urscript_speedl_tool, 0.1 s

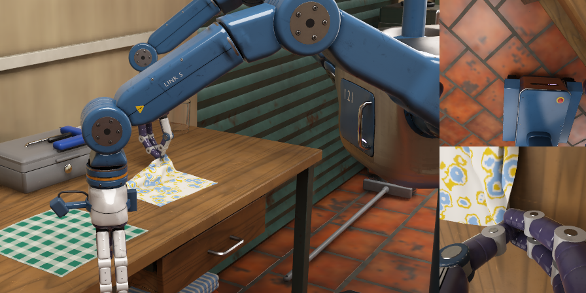R -143 516 1649, 16 98 -11, -81 20 55, 0, tips 0 -4 146, 12 0 145, -12 4 148. L -160 497 964, 0 100 0, -22 0 98, 126, tips 0 75 145, 12 -74 147, -12 -74 147. Camera 567, 0 29 96, 100 -1 0

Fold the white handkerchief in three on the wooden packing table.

speedl(in_tool([-0.007, 0.049, 0.016, 0.06, 0.01, 0.03]), a=5) # right
rq_move(254) # right
set_thumb([0.000, 0.000, 0.000]) # right
set_index([0.000, 0.000, 0.000]) # right
set_middle([0.000, 0.000, 0.000]) # right
speedl(in_tool([0.000, 0.000, 0.000, 0.00, 0.00, 0.00]), a=5) # left
rq_move(0) # left
set_thumb([0.000, 0.000, 0.000]) # left
set_index([0.000, 0.000, 0.000]) # left
set_middle([0.000, 0.000, 0.000]) # left
